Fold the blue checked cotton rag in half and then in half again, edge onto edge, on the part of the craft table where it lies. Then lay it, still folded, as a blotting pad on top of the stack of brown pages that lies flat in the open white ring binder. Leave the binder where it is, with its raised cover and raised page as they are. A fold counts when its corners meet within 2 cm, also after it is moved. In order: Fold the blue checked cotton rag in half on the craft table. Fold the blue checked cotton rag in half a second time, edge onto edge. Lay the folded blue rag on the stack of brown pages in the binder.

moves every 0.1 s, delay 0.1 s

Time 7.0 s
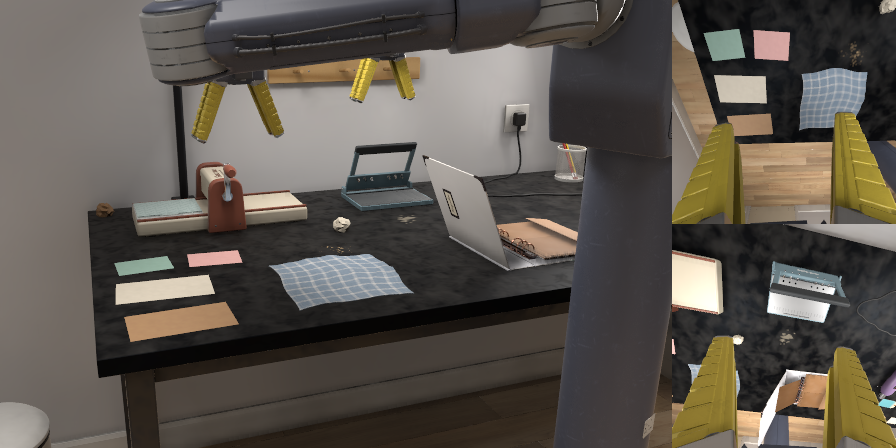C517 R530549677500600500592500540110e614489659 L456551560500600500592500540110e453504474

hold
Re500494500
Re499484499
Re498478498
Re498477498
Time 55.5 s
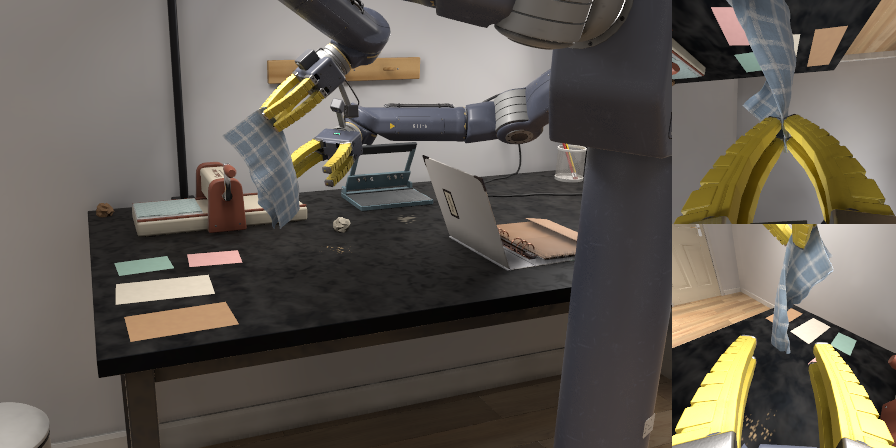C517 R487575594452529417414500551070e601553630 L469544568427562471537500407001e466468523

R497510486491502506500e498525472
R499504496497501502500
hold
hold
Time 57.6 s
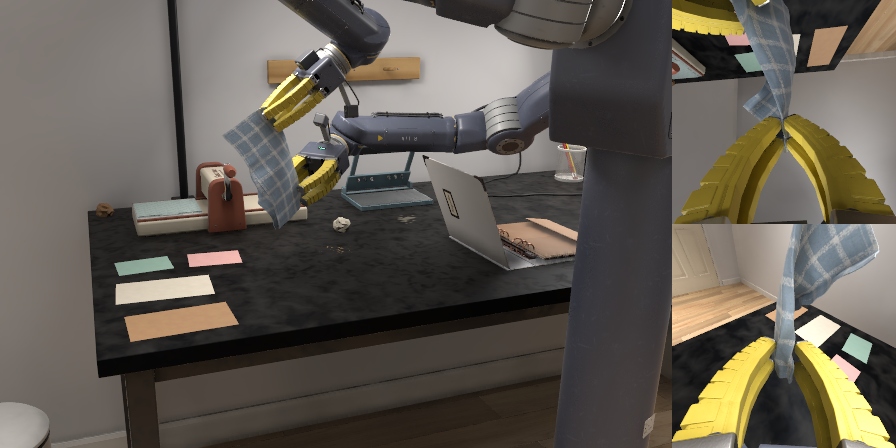C517 R480581579453536419413500550018e593555623 L469544568427562471537500407001e466468523

hold
hold
hold
hold
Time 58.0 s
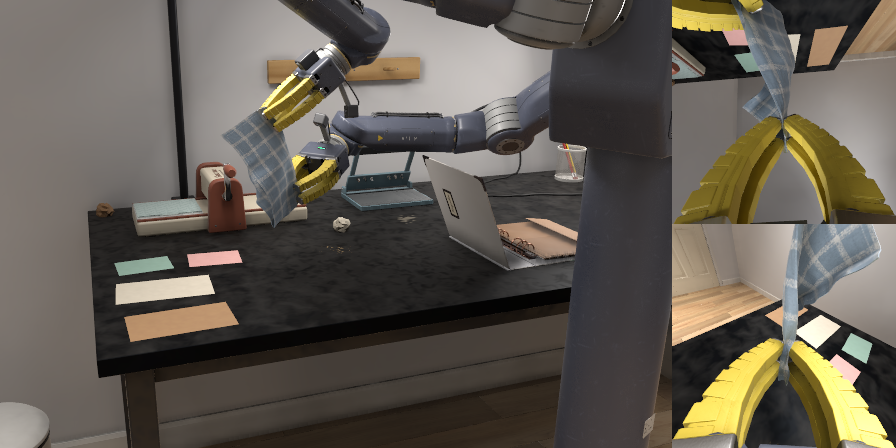C517 R480581579453536419413500550001e593555623 L469544568427562471537500407001e466468523

hold
hold
hold
hold
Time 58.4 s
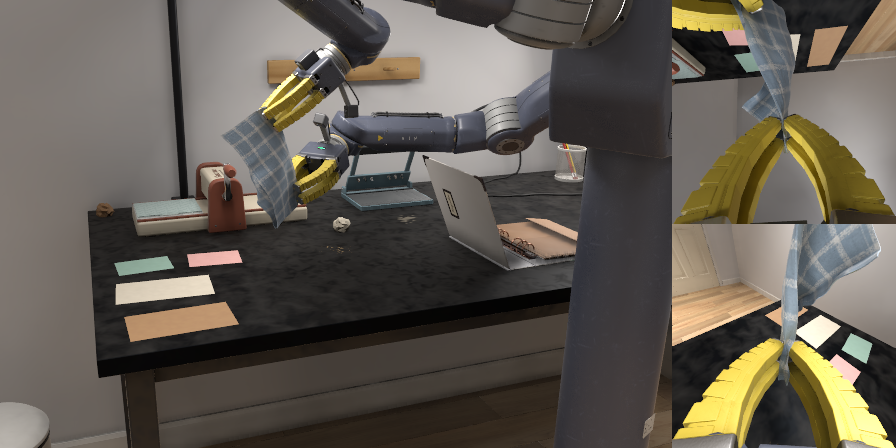C517 R480581579453536419413500550001e593555623 L469544568427562471537500407001e466468523

hold
hold
hold
hold
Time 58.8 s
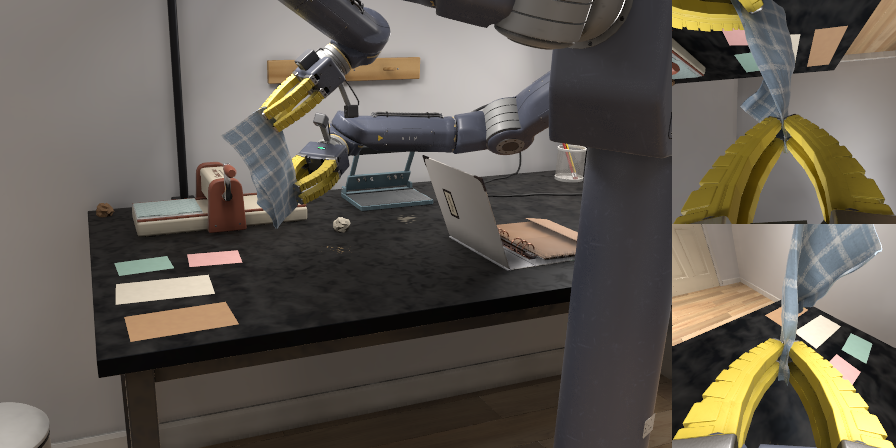C517 R480581579453536419413500550001e593555623 L469544568427562471537500407001e466468523

hold
hold
hold
hold
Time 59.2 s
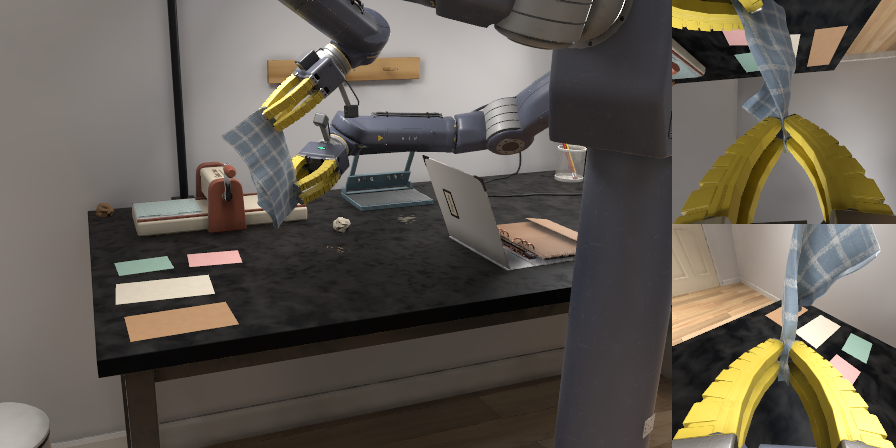C517 R480581579453536419413500550001e593555623 L469544568427562471537500407001e466468523

hold
hold
hold
hold
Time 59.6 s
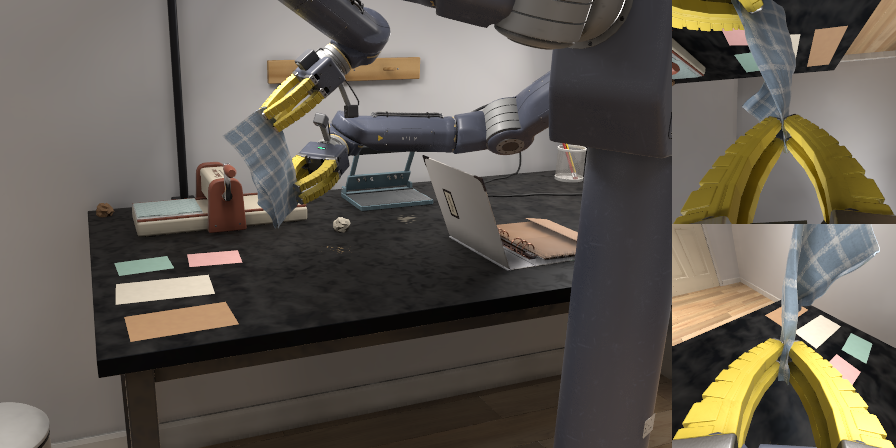C517 R480581579453536419413500550001e593555623 L469544568427562471537500407001e466468523

hold
hold
hold
hold
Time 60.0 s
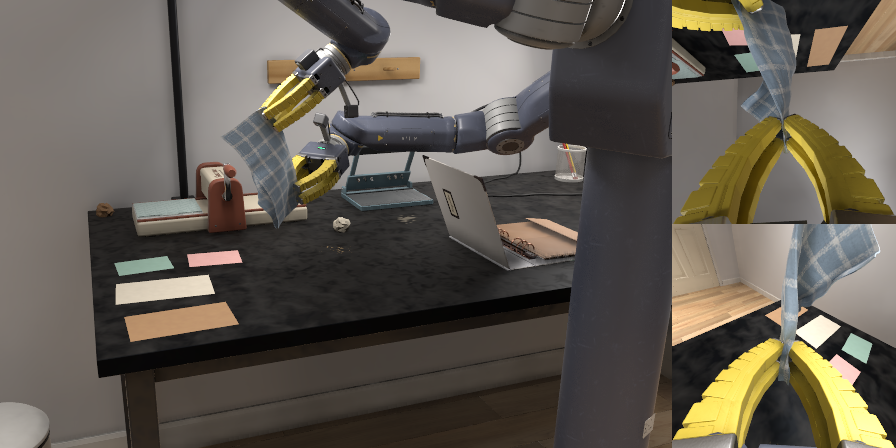C517 R480581579453536419413500550001e593555623 L469544568427562471537500407001e466468523

hold
hold
hold
hold
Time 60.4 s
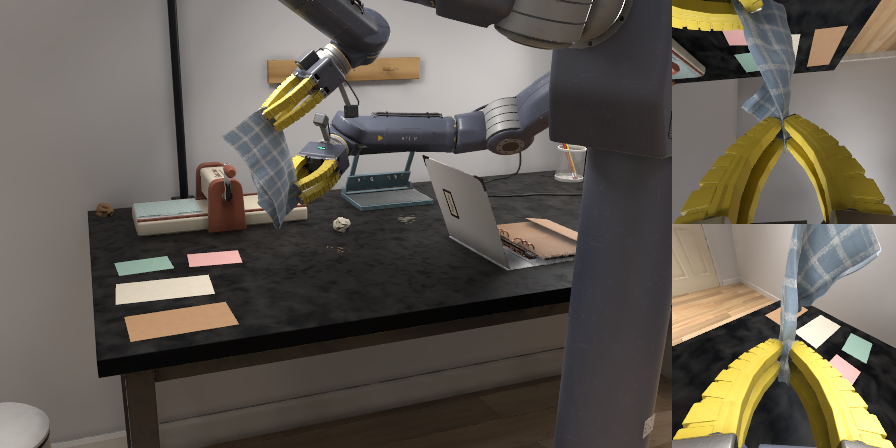C517 R480581579453536419413500550001e593555623 L469544568427562471537500407001e466468523

hold
hold
hold
hold
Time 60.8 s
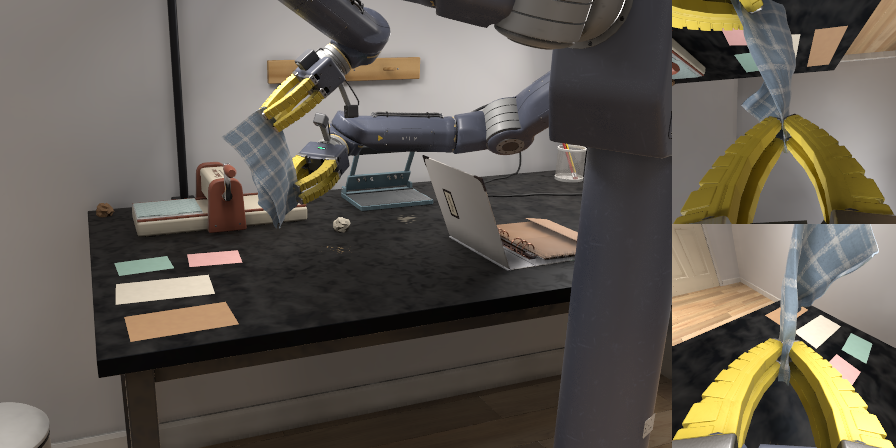C517 R480581579453536419413500550001e593555623 L469544568427562471537500407001e466468523

hold
hold
hold
hold
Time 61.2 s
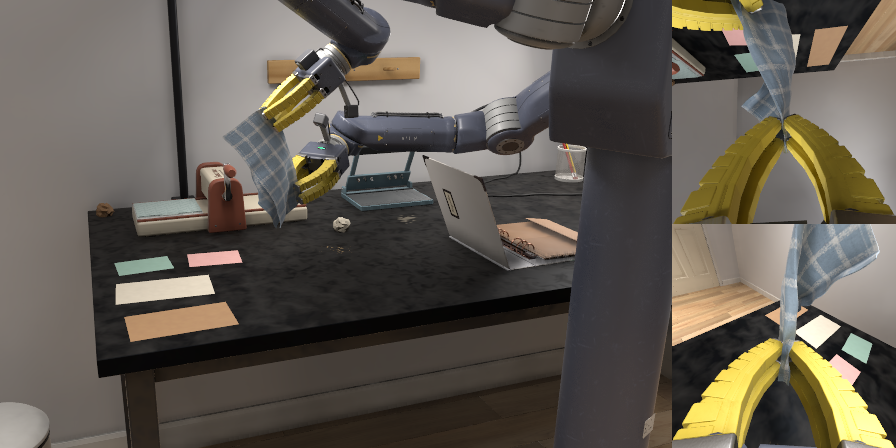C517 R480581579453536419413500550001e593555623 L469544568427562471537500407001e466468523

hold
hold
hold
hold
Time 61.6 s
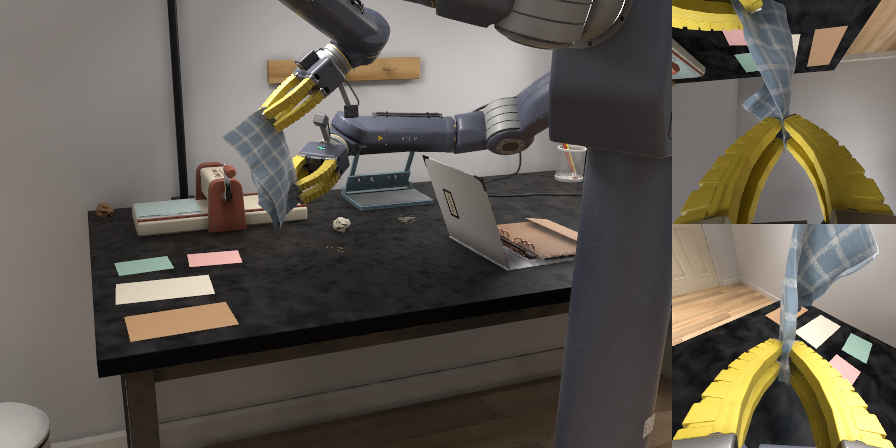C517 R480581579453536419413500550001e593555623 L469544568427562471537500407001e466468523

hold
R504499499502502498500 L501501498501500498500
R509499498504503495500 L501502496502500495500
R513498498506504494500 L501503494502500494500
R514498497506504493500e513488520 L501505493503500493500
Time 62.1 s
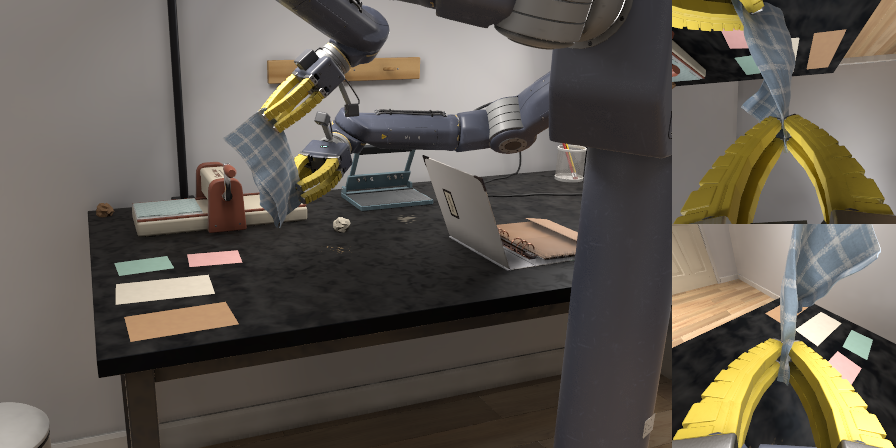C517 R481581579453539421414501552001e595555625 L469544567429564472537500407001e464469521

R515498497506505492500 L503505493503500492500
R516497496507505492500 L503506492503500491500e489517477
R517497496508506491500 L503506493504500491500
R517497496509506490500 L502508491504500491500
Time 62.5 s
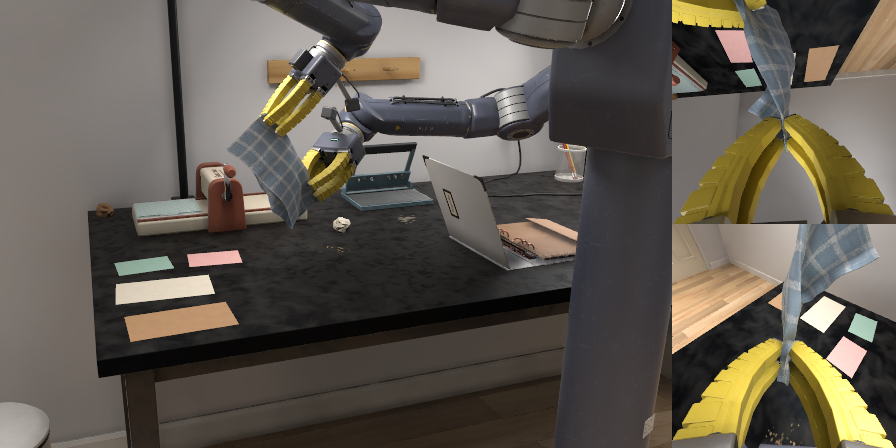C517 R487580577452551429419505558001e601549634 L470546564436573475537500407001e460475512

R518497495509506489500 L503509491504500490500
R519496494509506489500 L504510492504500489500
R519496494509507489500 L504511492505500489500
R519497494509507489500 L505512491505500489500
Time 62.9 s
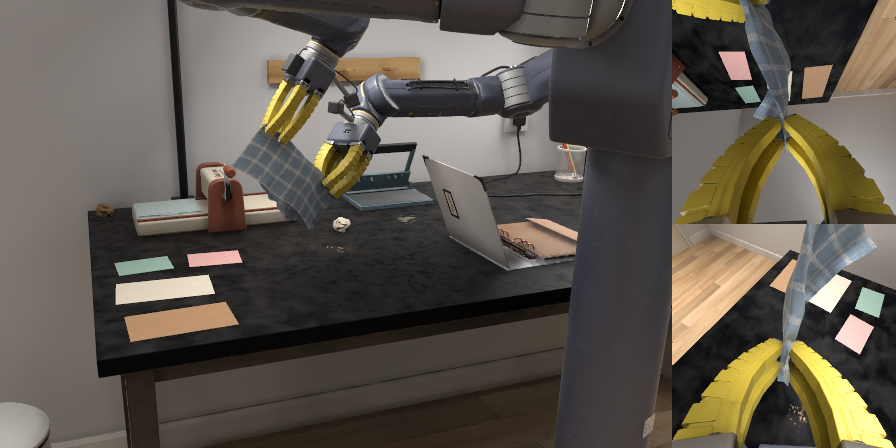C517 R496579575455569443427509568001e602538642 L472550560450584480537500407001e456483501

R518498494510507488500 L505514491504500489500
R518498494510507488500 L505515492504500489500
R518498493509507488500 L506516492505500489500
R518499493509507488500 L507517492505500489500e499528473
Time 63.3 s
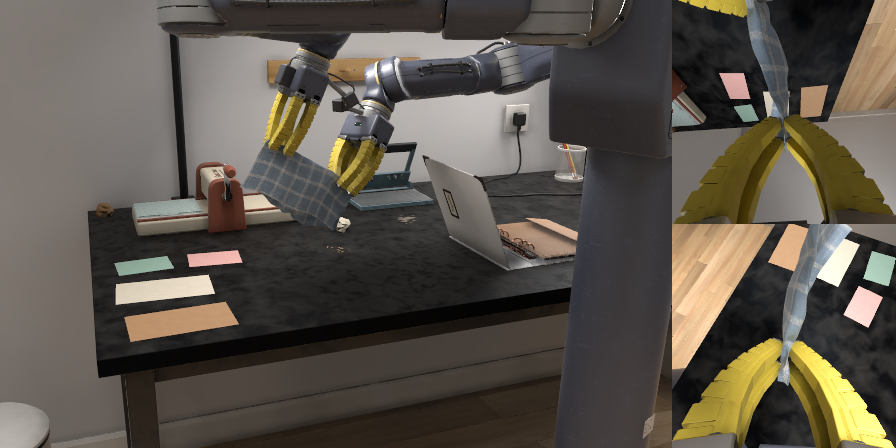C517 R503578573461581457436509576001e598525645 L474555557463592485537500407001e453492490

R516499493510507488500 L507517492505500489500
R516499492509507489500 L507518493505500489500
R515500493509507489500 L507518493504500490500
R514501493509506489500 L507518494504500490500
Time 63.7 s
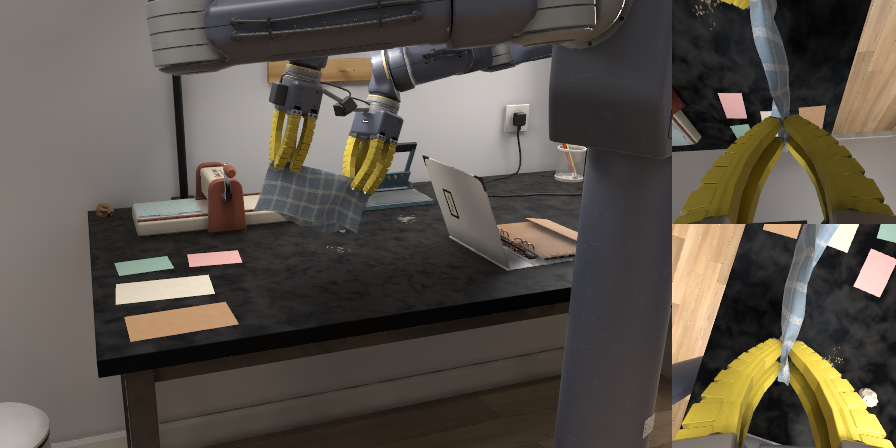C517 R511577569473593475447508585001e589513644 L477564553480598493537500407001e453503479

R513500493508506490500 L507517495504500490500
R512500493508506491500 L507516495504500491500
R511500495507505491500 L507515496504500492500
R509500494506504492500 L506515496503500493500
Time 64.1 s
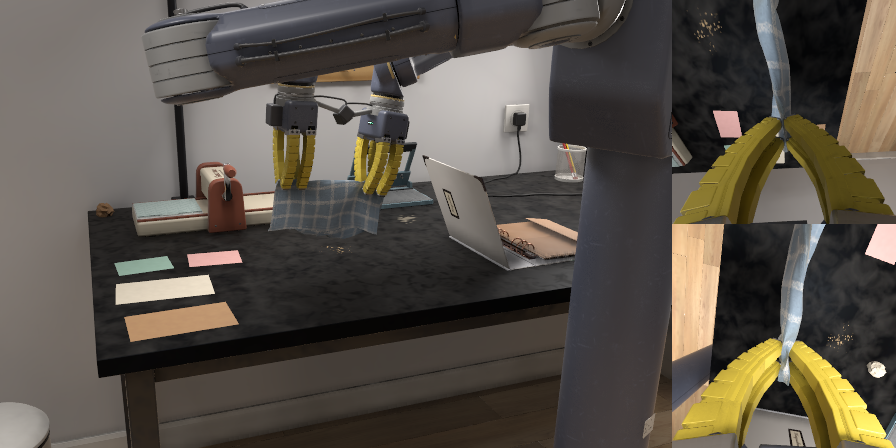C517 R517577566485598489457504590001e579502639 L480571551495600498537500407001e454511471

R508501495506504493500 L506513496503500494500
R506501496505504494500 L505510497503500494500
R504500497503502496500 L503506498
hold
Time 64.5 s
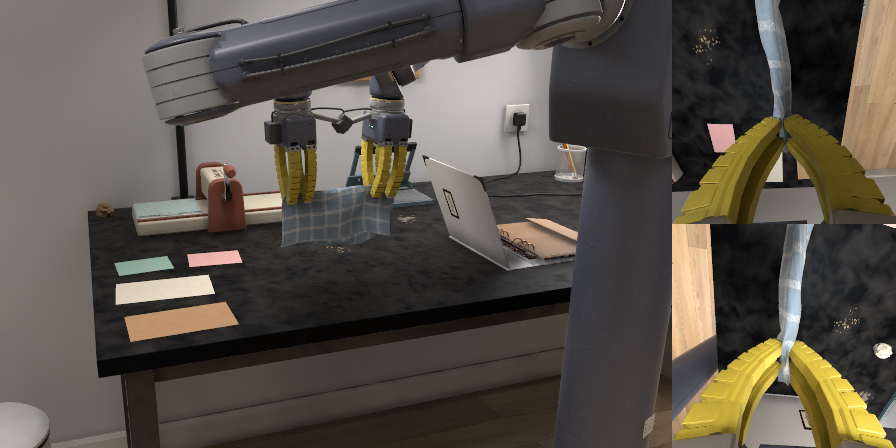C517 R521578564495600498463500593001e572495633 L483577549505600502537500407001e455515465

L500500500
hold
hold
hold
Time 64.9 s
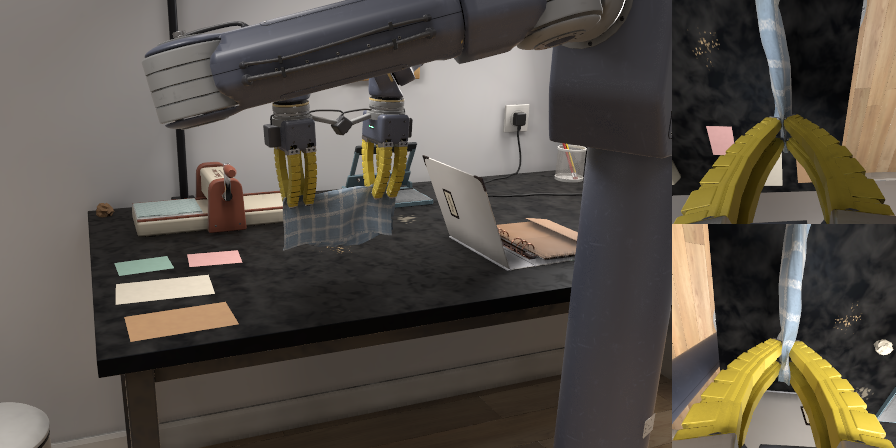C517 R521578564497600499463500593001e571494632 L483577549506600503537500407001e456516465

hold
hold
hold
hold
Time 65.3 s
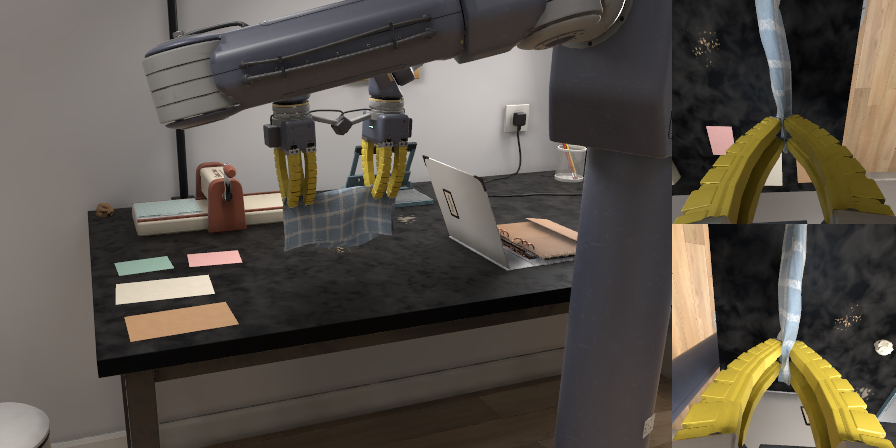C517 R521578564497600499463500593001e571495632 L483577549506600503537500407001e456516465

hold
hold
hold
hold
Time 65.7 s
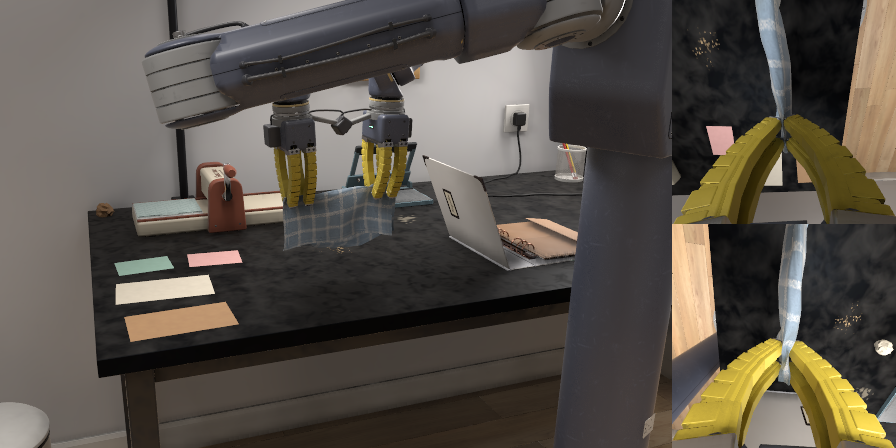C517 R521578564497600499463500593001e571495632 L483577549505600503537500407001e456516465

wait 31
R507503482497500499500 L507503483496500499500
R514505464493500497500 L514505465493500497500
R517506457492500497500 L517506457493500496500
R517506458492500497500e492517489 L517506458492501497500
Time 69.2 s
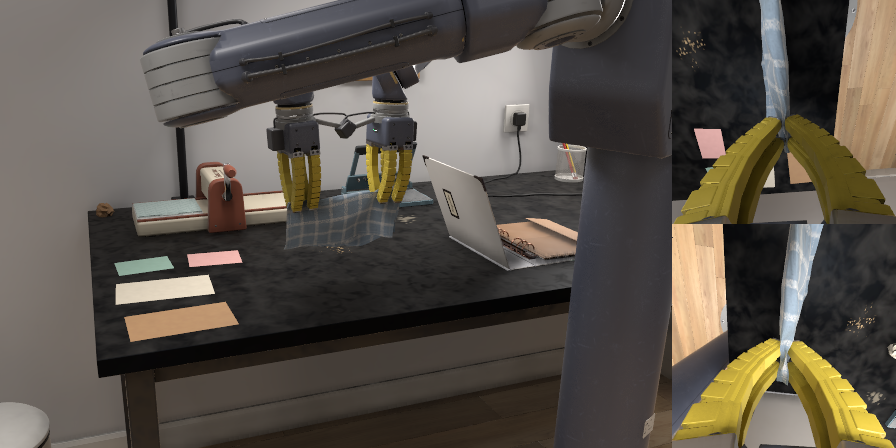C517 R524579556498600494463505593001e570497630 L486578542507600498537495407001e456515461

R517506459492500497500e492519488 L518506458492501497500
R517506459492500497500e492519487 L517506459492500496500
R516507461492499497500e493521487 L516508460492500496500
R514509464493499497500e494522487 L515510464492500497500
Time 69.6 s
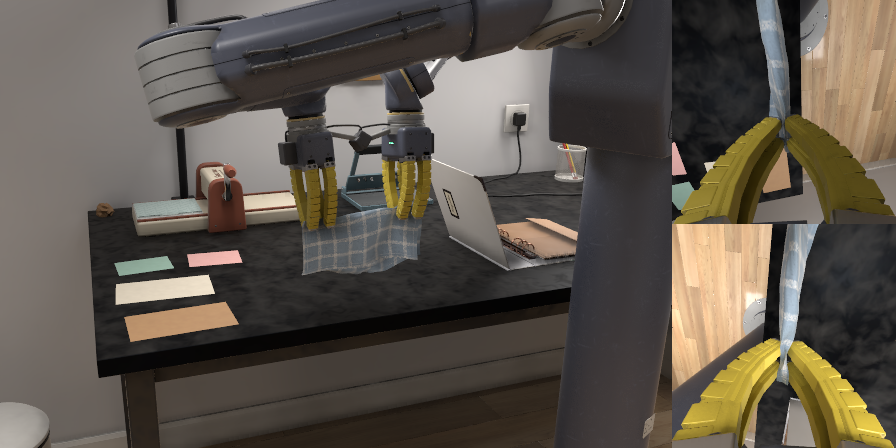C517 R531581538503598482464517592001e566504624 L493581523512598487536483408001e457513450

R513512467493500497500 L513512468493500497500
R512515470493500497500 L511515471493500497500
R510517475494500498500 L510517474494501498500
R509518478495500498500 L509518478495501498500
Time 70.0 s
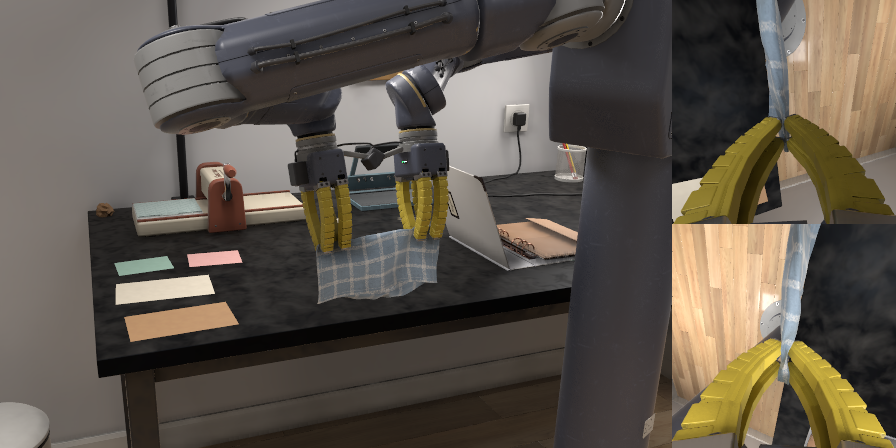C517 R537587523507596472464528589001e564514619 L499586509516596476535472411001e459514443

R507520484496500499500 L507520483496500498500
R504522490 L504522490
R502523495499500500500 L502523495499500500500
R501522498e507521496 L501522498
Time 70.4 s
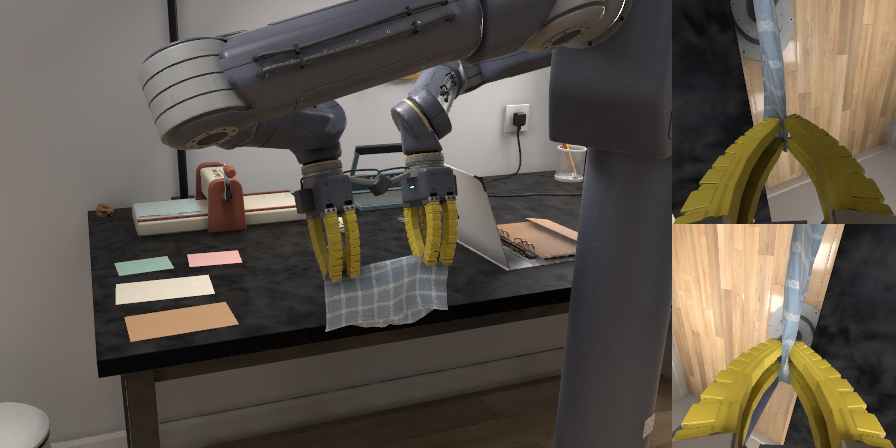C517 R540595516509594467465534587001e564524615 L502595501518594471534466412001e461517441

R501522500 L500522499
R501521501 L500521501
R498518505 L498518505
R496514510 L496513510
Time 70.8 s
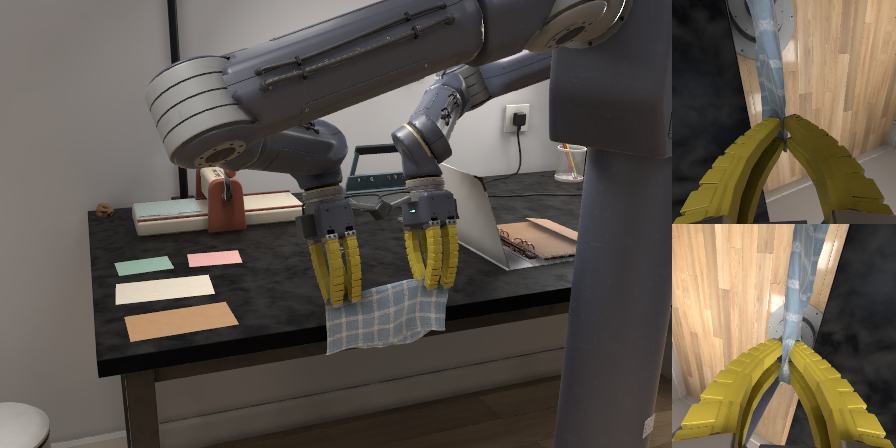C517 R540604515509594467465534587001e567533613 L502604500518594470534466412001e462522441

R494508513 L494508513
R493505515 L494505515
R493503517 L493503517
R493503518 L493502518
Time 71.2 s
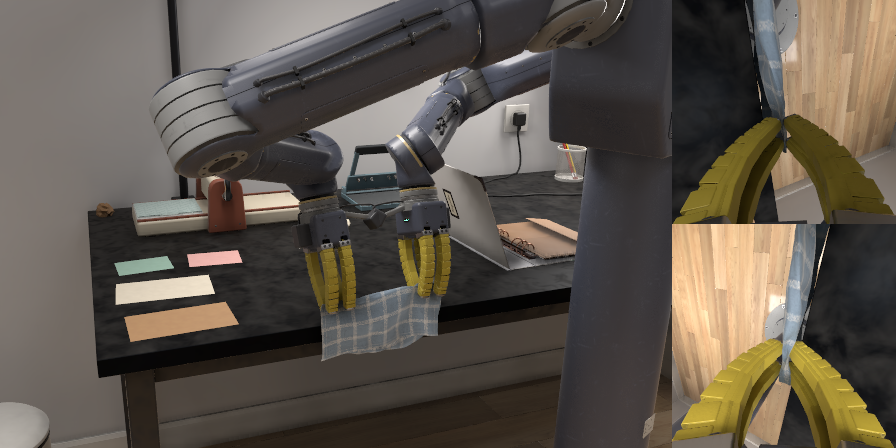C517 R538609521509594467465534587001e570535616 L500609506518594471534466412001e462526446

R493502518 L493502518
R493501519 L493501518
R493500518 L493501519
R492500518 L492501519
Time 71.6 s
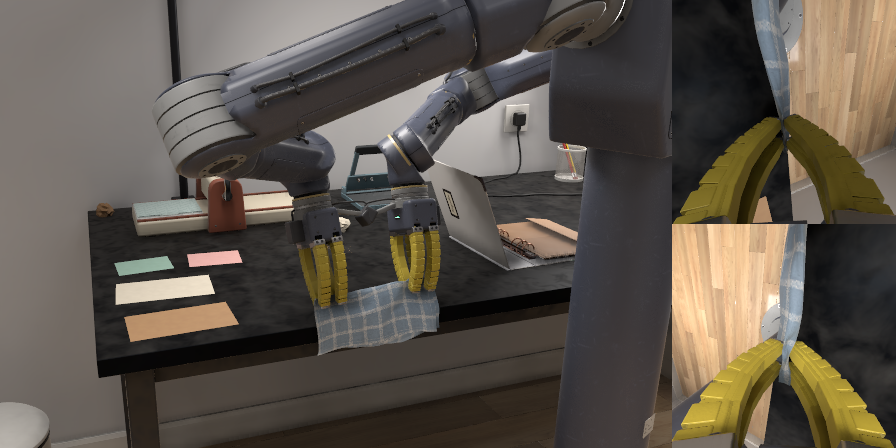C517 R535610529509594467465534587001e573534620 L497610514518594471534466412001e461527453

R492501519 L492501519
R492501519 L492500518
R492501519 L493500518
R493501519 L493501519
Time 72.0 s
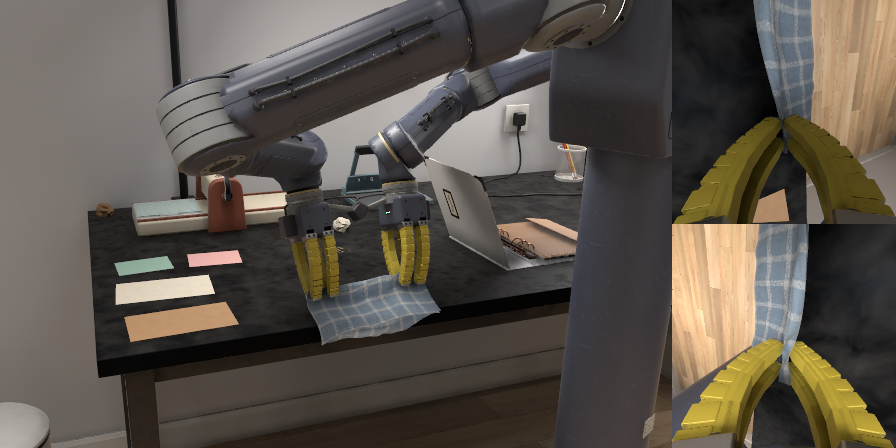C517 R532611537509594467465534587001e575532624 L494610522518594470534466412001e460529460

R493501519 L493501520
R491501521 L491501521e501505517
R490501524 L490501523e501506519
R490501526 L490501526
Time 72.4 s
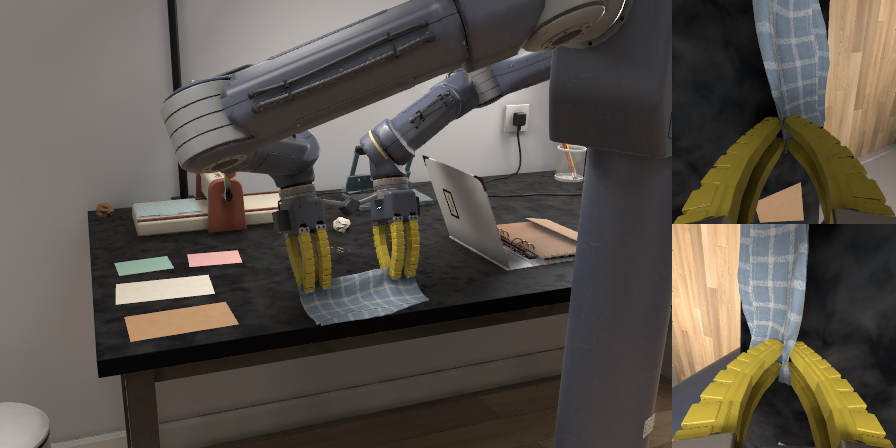C517 R528611545509594467465534587001e578531627 L490611531518594470534466412001e460530468

R489500527 L489500528
R489500527 L489500526
R493500517 L493500516
L498500505
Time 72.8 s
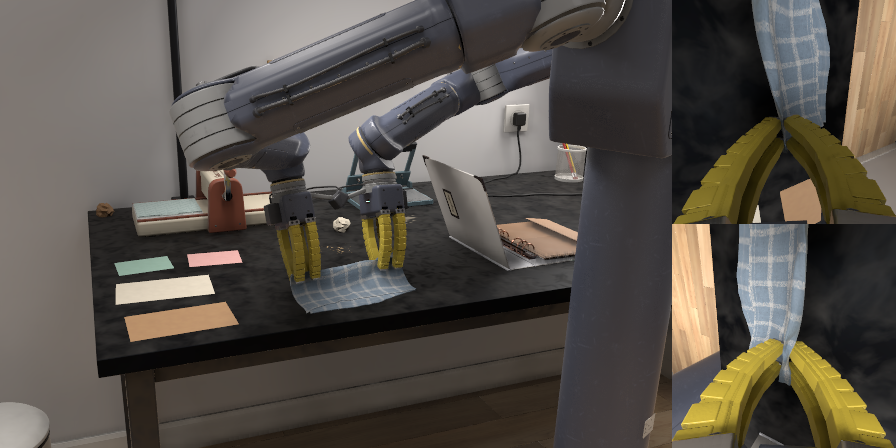C517 R524611557509594467465534587001e581530631 L486611542518594470534466412001e460531478

hold
hold
hold
hold
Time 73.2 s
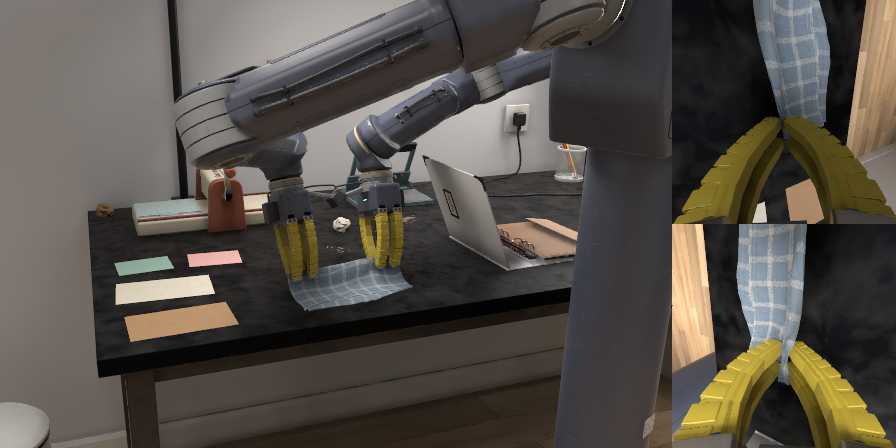C517 R523611559509594467465534587001e581530631 L485611544518594471534466412001e460531479

hold
hold
R493501517 L493501517
R486501534 L487501534
R484501542 L484501542
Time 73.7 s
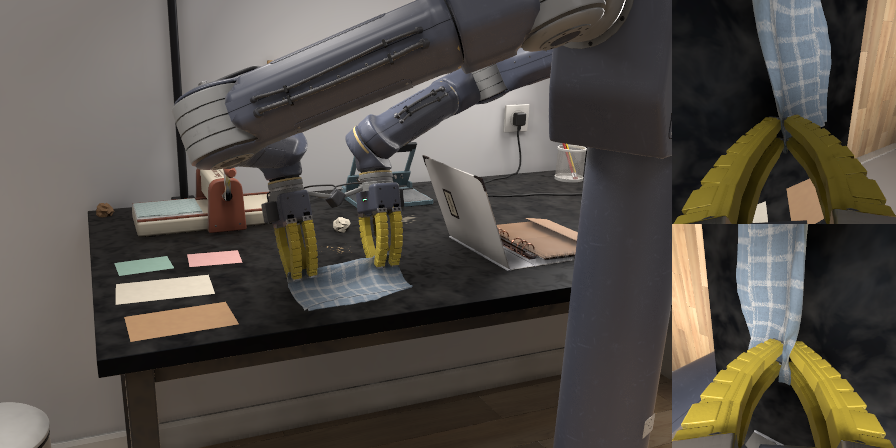C517 R522611561509594467465534587001e581530631 L484611546518594471534466412001e461532482

R485501539 L484500539
R485501536 L485501536
R487502533 L486502534
R489502528 L488501529
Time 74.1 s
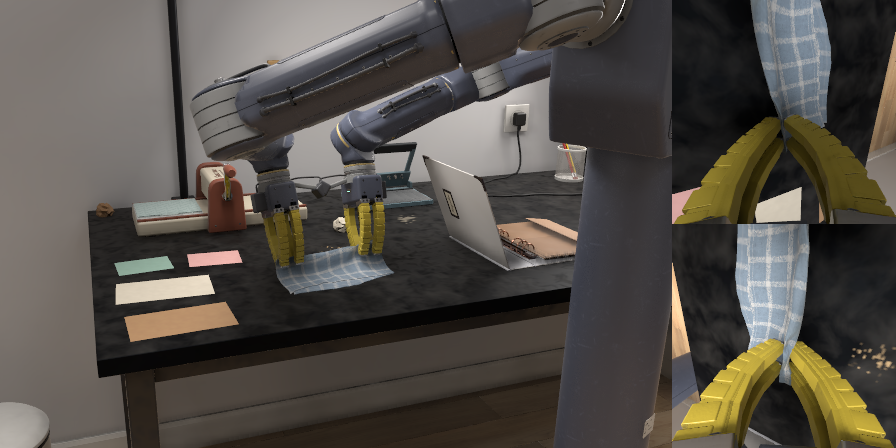C517 R515612578509594466465535587001e583529634 L477612563519594470534465412001e463532498

R490502524500500500540 L490501524500500501540
R493500517 L494500517
R496498510 L496499511
R497497508 L496497507
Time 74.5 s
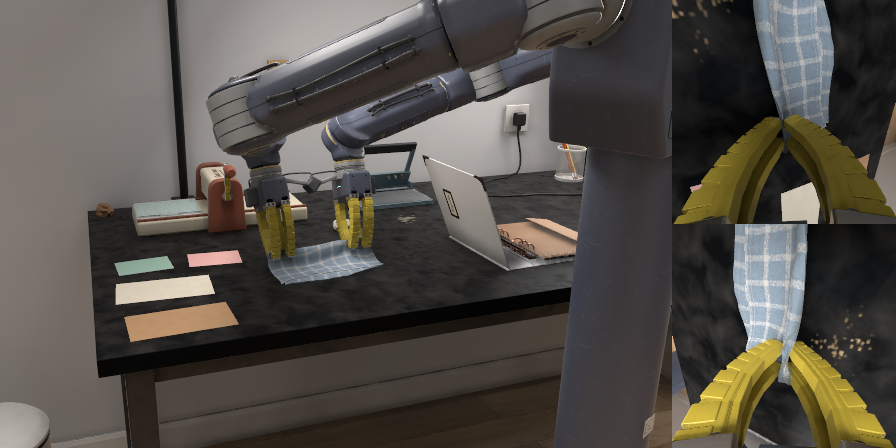C517 R511612588509594466465535587001e583529633 L473612573518594470534465413001e467533509

R497497507 L497497507501500500500
R497497507 L497497507
R497495508 L497495508
R495483513501502500500 L498485509500497501500
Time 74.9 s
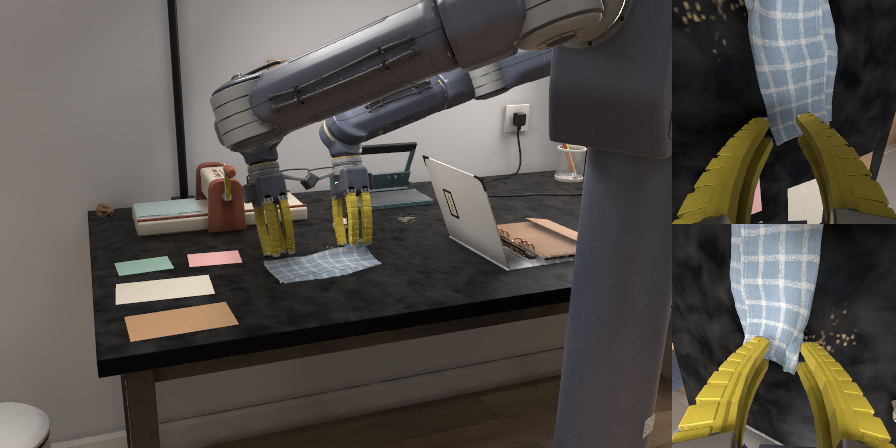C517 R510611592509594466465535587041e583528634 L472611577518594471534466412040e468532512

R494472518503505500500 L499476510500493502500
R494474523505510499500 L503479508500488502500
R494485526506514498503 L506489505501484503500
R494492527507516498500 L508496502501483504503
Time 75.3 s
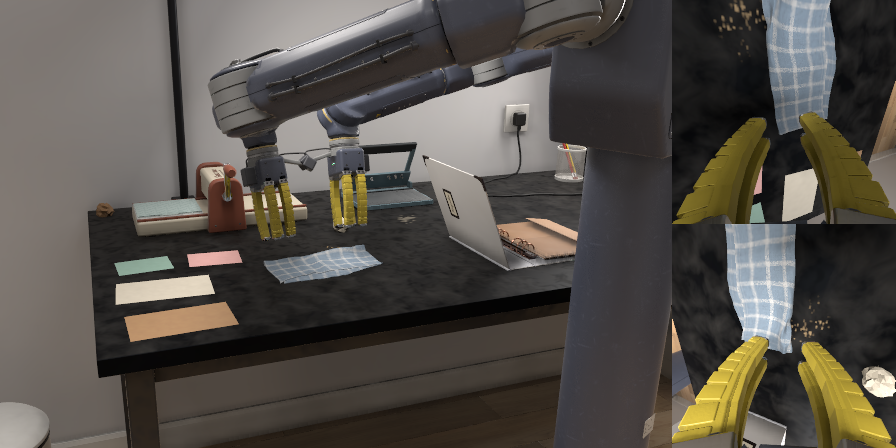C517 R508602600507595470472531591041e584521637 L472603581519594473543467416041e466527514

R495494526507517498500 L508498501501482504500
R497495524507518498500 L509499501501482503500
R498495522507518499500 L508500500501482503500
R500495518506518499500 L509501500501482503500
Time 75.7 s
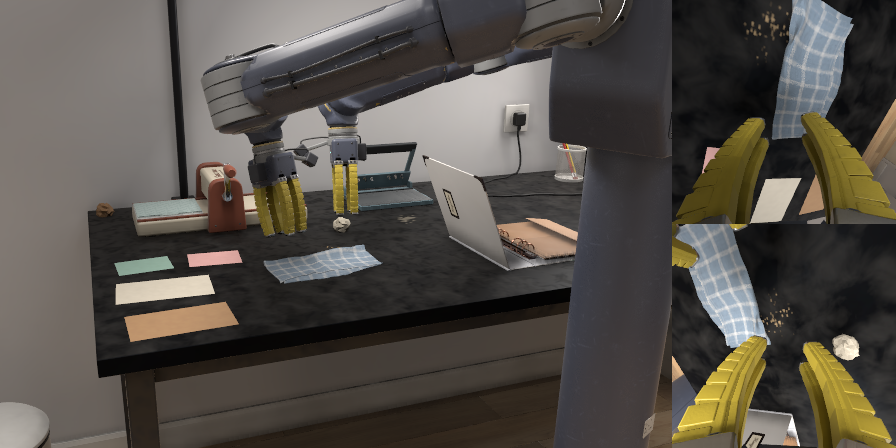C517 R506599611503598478498522598045e584515640 L475602582520596480566472431045e464525510

R502496517505518498500 L509501501500482504500
R502496515504518498500 L509500501500483504500
R504496514503518499500 L508500501501483503504
R504495514503518499500 L509501500501482503500
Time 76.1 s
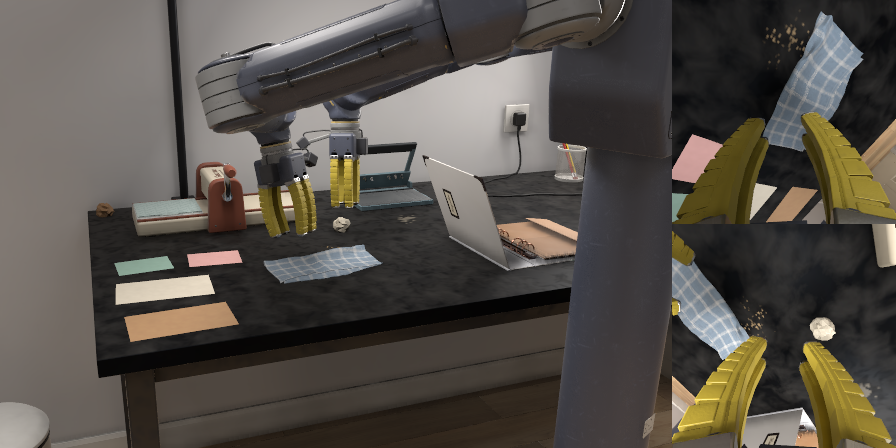C517 R506597618501599485525514596045e586510642 L479602582519597485584477451045e463525507

R505496513503518499500 L509501500501482504505
R505497511503518499500 L509500500501482504500
R505496511503519499500 L508500500501482503507
R506496511503519498500 L508500501501482503500
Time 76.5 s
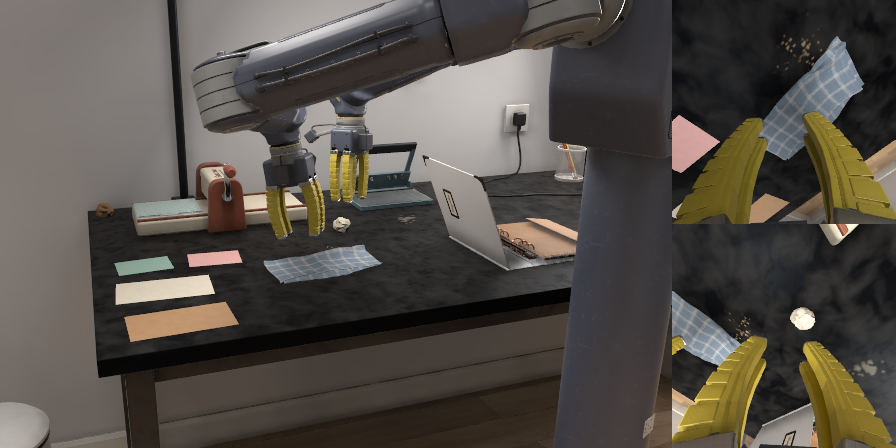C517 R508595624499599490551509586045e588505645 L483602582516598492595482475051e462524504

R506496511503518498500 L509500501501483504500
R506496510502518499500 L509500500501483504500
R506497510502518499500 L508500500501482503500
R506497511503518499500 L508500501501482503500
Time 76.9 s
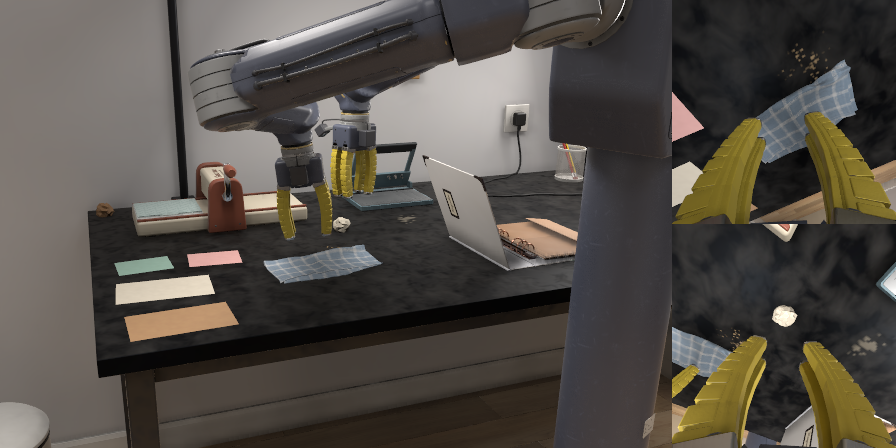C517 R511594629499600494573505568045e590501647 L487602582512599497599488501053e461523502

R506496511503519499500 L508500501500482504503
R507496510502519499500 L509500500500482504500e501502501
R506497510502517498500 L508500500501484503500e501502500
R503498506501510499500 L505501500501490502500
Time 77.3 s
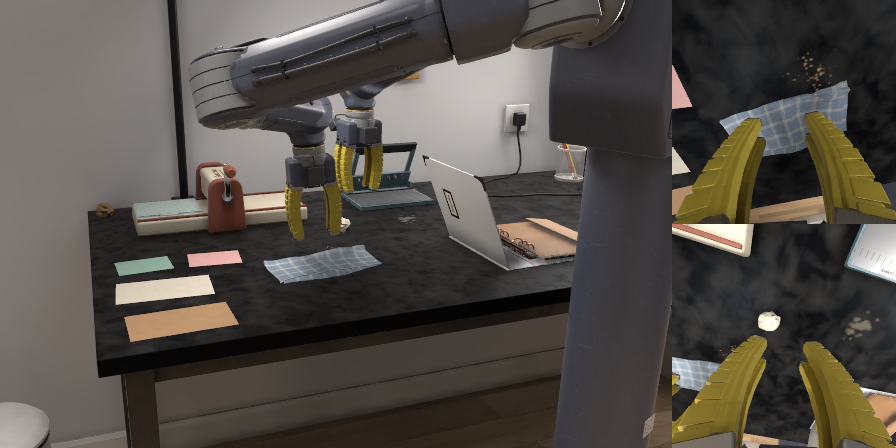C517 R514592633499600499589502545045e591497648 L491602583506600501596494529053e461523502

hold
hold
hold
hold
hold
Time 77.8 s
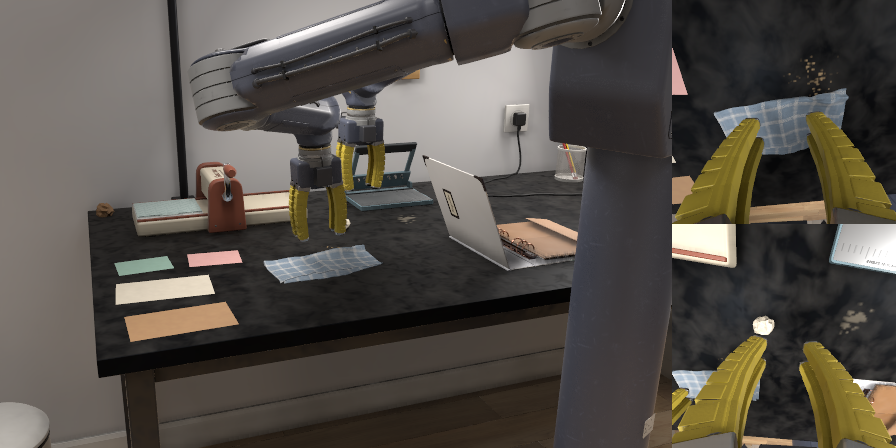C517 R514591635500600500593500537045e591495648 L492602583504600502593495537057e461523502

L503511488499498502500
L505523477498496503500
L505526477499496503500
L504523484499497502500
